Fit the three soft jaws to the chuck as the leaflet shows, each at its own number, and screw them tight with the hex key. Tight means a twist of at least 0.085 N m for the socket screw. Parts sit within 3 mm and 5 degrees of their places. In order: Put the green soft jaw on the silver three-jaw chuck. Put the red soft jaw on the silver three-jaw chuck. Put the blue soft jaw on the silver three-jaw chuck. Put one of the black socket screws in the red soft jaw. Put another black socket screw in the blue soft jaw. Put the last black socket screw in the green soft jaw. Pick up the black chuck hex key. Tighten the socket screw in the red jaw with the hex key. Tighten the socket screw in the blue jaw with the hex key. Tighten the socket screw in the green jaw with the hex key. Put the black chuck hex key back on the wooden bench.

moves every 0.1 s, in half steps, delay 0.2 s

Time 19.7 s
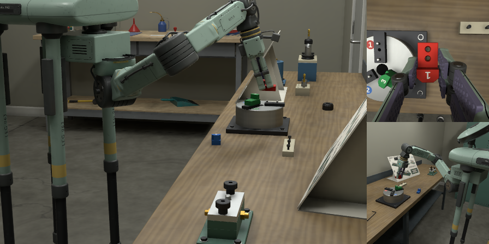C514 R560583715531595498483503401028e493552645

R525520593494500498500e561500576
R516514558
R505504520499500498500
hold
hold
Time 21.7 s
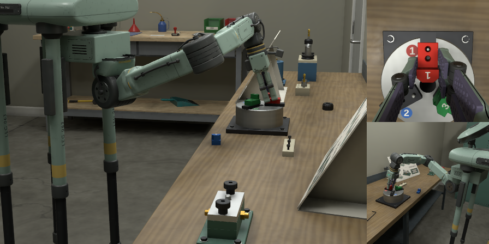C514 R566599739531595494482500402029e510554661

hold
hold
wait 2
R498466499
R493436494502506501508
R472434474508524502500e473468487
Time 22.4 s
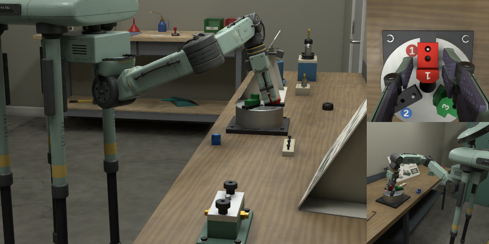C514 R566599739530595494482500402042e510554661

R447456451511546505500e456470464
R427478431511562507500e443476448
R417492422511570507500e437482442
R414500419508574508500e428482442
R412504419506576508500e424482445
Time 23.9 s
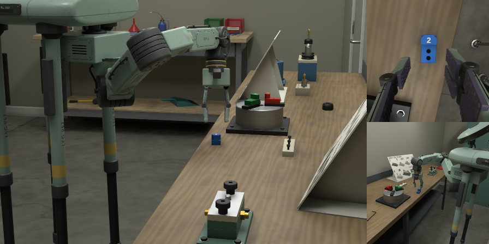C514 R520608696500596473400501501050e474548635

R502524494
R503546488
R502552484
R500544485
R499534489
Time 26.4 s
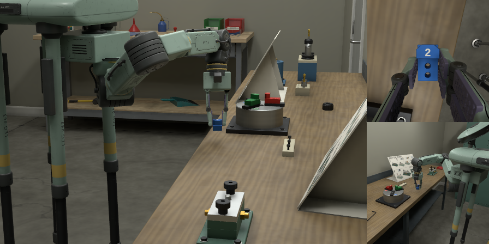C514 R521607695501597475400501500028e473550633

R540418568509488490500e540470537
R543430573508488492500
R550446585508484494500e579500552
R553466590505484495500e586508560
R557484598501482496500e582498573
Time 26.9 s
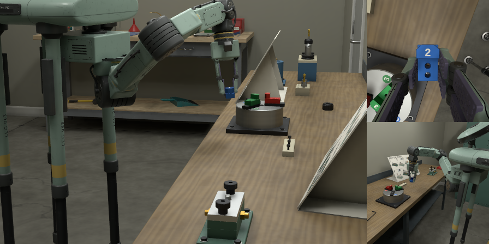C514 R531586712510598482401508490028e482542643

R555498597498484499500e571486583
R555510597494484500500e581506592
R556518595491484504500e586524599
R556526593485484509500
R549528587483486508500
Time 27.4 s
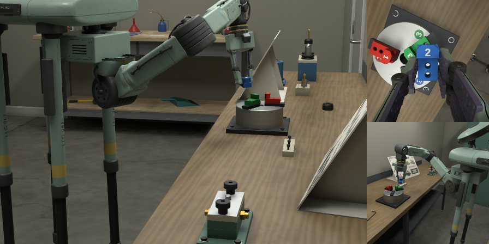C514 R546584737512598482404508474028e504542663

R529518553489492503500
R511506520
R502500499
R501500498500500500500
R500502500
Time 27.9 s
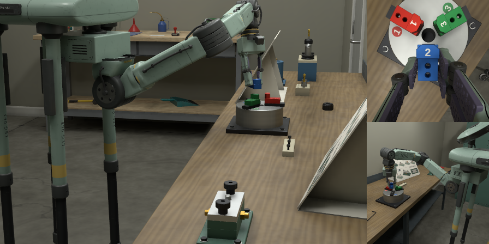C514 R554588752509596474406500467028e517546685

R500506500
R499528498
R499550498e506516491
R500548500e504512493
R500530500
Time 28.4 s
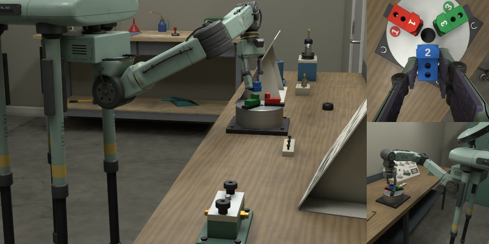C514 R554594752509596474406500467028e518548683

R500518500
R500516500
R500510500
hold
hold
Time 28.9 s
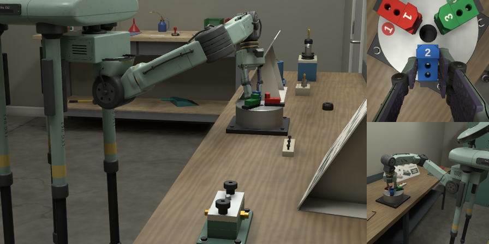C514 R554599752509596474406500467028e519550683

R498506499500500500514
hold
hold
hold
hold
hold
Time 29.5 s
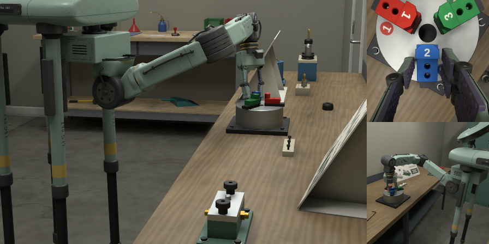C514 R554600752509596474406500467042e519550683

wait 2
R502468501508500502500
R503438495515500506482
R511434466517500507500
R521452435515500506500e476498442
R530476411511502505500e471506430
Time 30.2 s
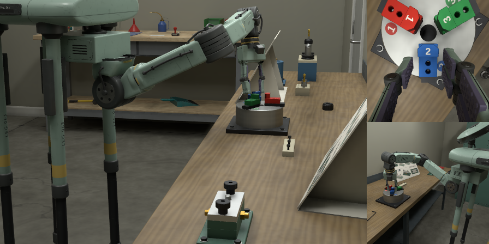C514 R554593751507598479406500467042e518549681

R533490399509500504500e471514430
R535498398508500502500e470520432
R536500394506500502500e471520439
R536504394506500502500e473522445
R535512398505500503500e474524450
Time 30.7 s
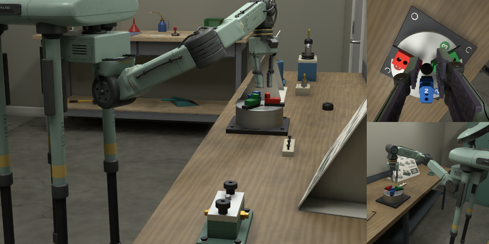C514 R562586729503599490406500467024e510551664

R534528401505500503500e479530455
R532544403506500502500e475532454
R530560411506500502500e469518459
R527568420504500501500e472518464
R526576426504502501500e480536466
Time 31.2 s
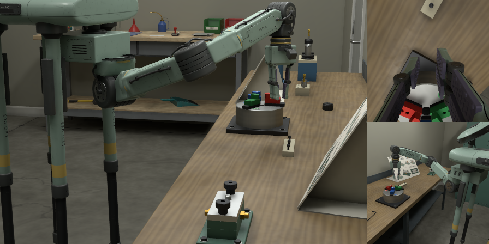C514 R571592702501600496406500467024e503559650

R522576431504502501500e485546469
R514550456502500501500e494528484
hold
hold
hold
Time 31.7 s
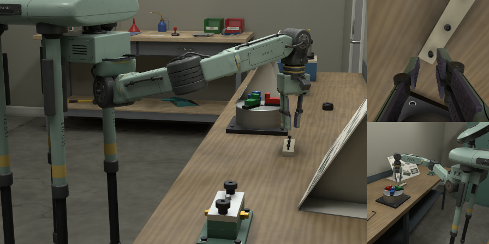C514 R577609684499600500406499467024e499567643

R498518501
R496534501
R496536501
R498526499
hold
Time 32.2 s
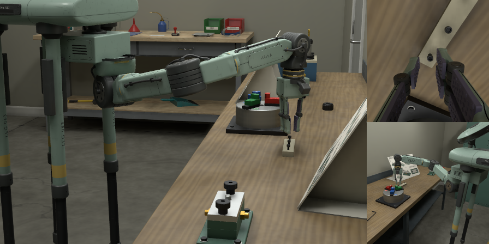C514 R576613684500600500406500467024e499568642

R500504500
hold
R500500500501500498476
hold
hold
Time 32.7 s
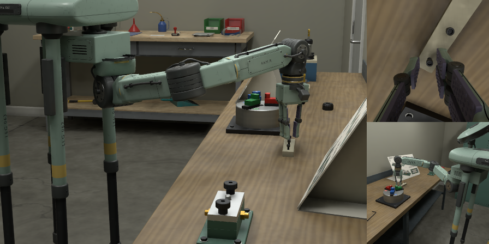C514 R576616684500600500406500467024e498571641

hold
hold
hold
hold
hold
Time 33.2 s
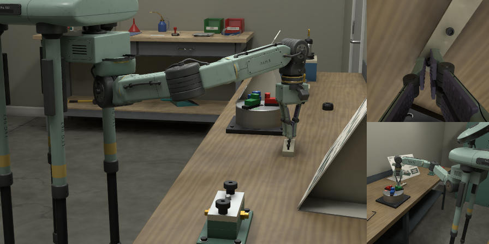C514 R576616684501600500406500467005e498571641

hold
hold
R502468501e500478506
R501436504e503462513
R498414516e507456520
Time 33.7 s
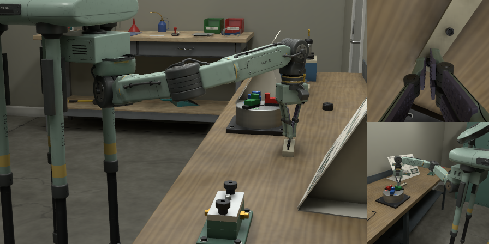C514 R576616684500600500406500467004e498571641

R496414530e510456525
R496412547e516450535
R493414560
R491422574
R490436584
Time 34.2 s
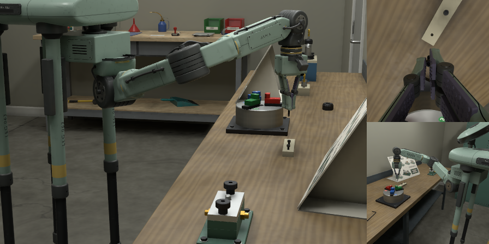C514 R575593692501600500406500467004e500559646

R490458594e528470551
R490480603e528476551
R488498609e530486551
R488510610e532496552
R487518606e532502552
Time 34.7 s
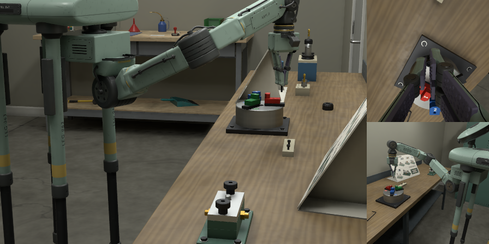C514 R572581719500600499406500467004e509550662

R489522598502500501500e530504549
R494516563
R498506524
hold
hold
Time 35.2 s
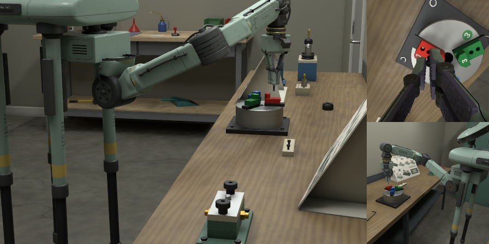C514 R570585739500600500406500467004e514550672

hold
hold
R500516500
R500530500
R500532500
R500522500
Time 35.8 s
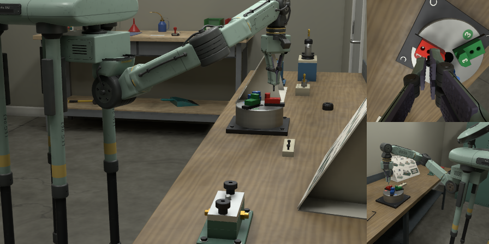C514 R570586739500600500406500467004e515551672

R500516500
R500512500
R500508500
hold
hold
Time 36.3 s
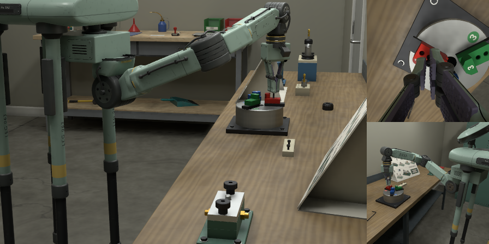C514 R570592739500600500406500467004e515554670

hold
R500500500500500500512
hold
hold
hold
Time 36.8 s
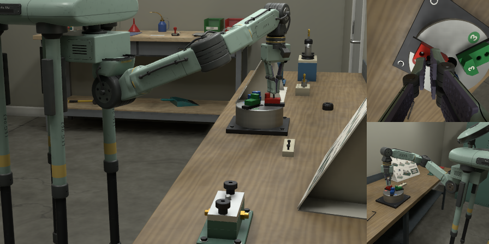C514 R570592739500600500406500467009e515554670

hold
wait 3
R501478480500500500506e489484493
R503458455e480478482
R504464422e473488462
R505486402e467502446
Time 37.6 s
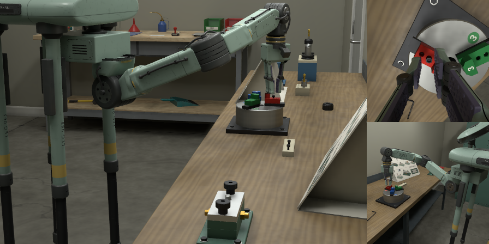C514 R570591737500600500406500467018e515553670

R506498390e464508441
R505500388e463508443
R504502389e464510447
R506510390e465514452
R507526396e467520454
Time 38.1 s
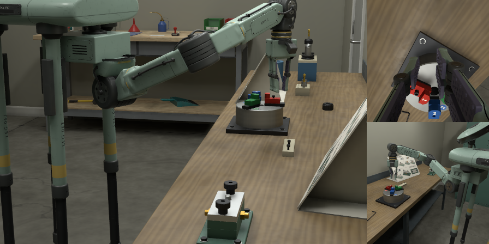C514 R571586712500600501406500467024e506553656

R506542400e469526455
R505558410e472534457
R505572419e473540460
R503580424e475544462
R503576433e478544467
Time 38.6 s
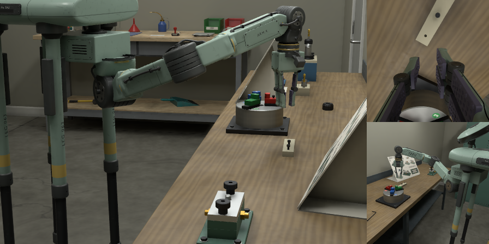C514 R573594685500600501406500467024e497559644

R501550457e487528480
R500518484
hold
hold
R502516501
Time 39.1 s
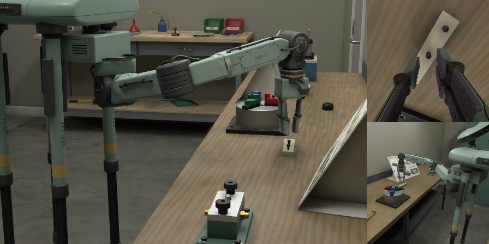C514 R573609672500600501406500467024e492568637

R504534501
R502536501
R500526500
R500514500
hold
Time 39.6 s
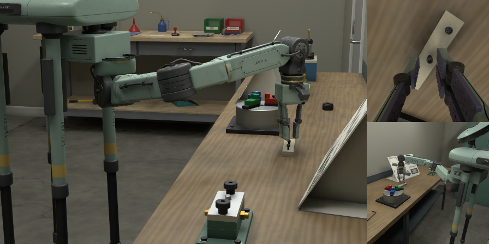C514 R574614672500600500406500467024e492570636

hold
R500498500500500500476
hold
hold
hold
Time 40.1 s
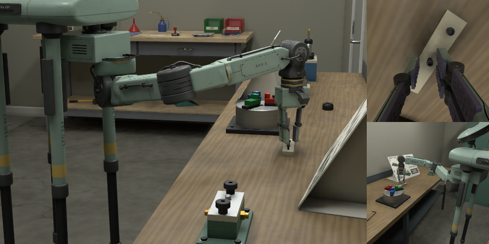C514 R574616672500600500406500467023e492572636

hold
hold
hold
hold
hold
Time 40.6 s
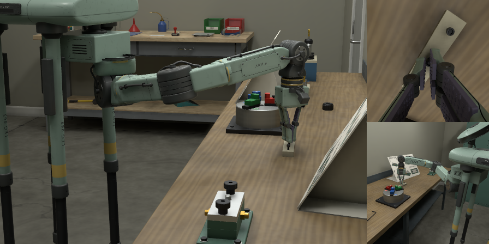C514 R574616672500600500406500467005e492571636

hold
R500468500e500478506
R499436504e503458513
R495416519
R490418539
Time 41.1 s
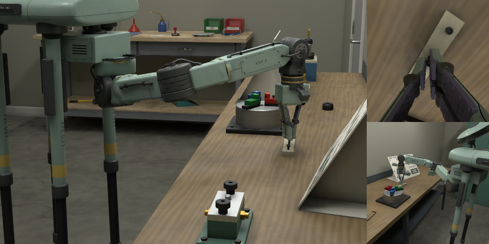C514 R574612672500600500406500467004e492570636

R487420559
R483424574e519456532
R480430584e519454536
R479438589e521458539
R479454596e523468539
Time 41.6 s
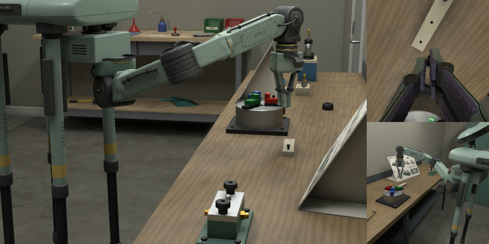C514 R570590686500600500406500467004e495559642

R477466602e526472542
R475480603e527480540
R474492607500500500500e528484543
R473500611e531486547
R475506609e532488550
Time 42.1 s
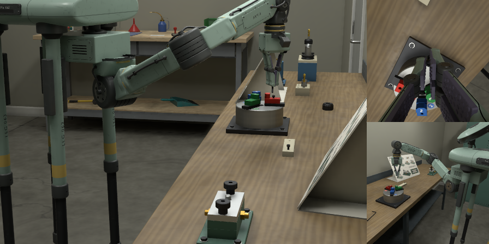C514 R564581712500600500406500467004e501550653

R476510607e532490552
R474514607e531492554
R473516609e532494560
R477516602e530496560
R486510562
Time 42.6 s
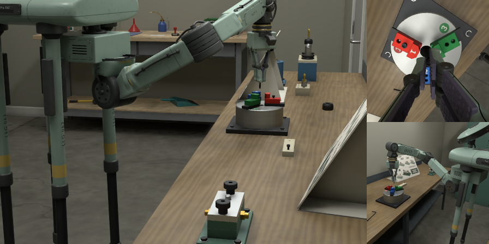C514 R557583741500600499406500467004e509547666

R494504523
hold
hold
hold
hold
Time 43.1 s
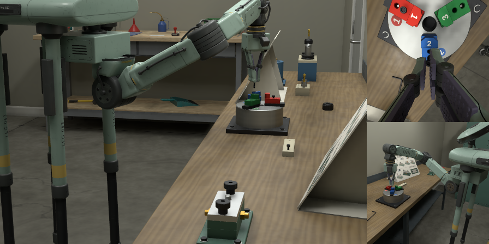C514 R555585752500600500406500467004e513546675

R501514498
R500530500
R500532500
R500524500
R500516500
R500512500
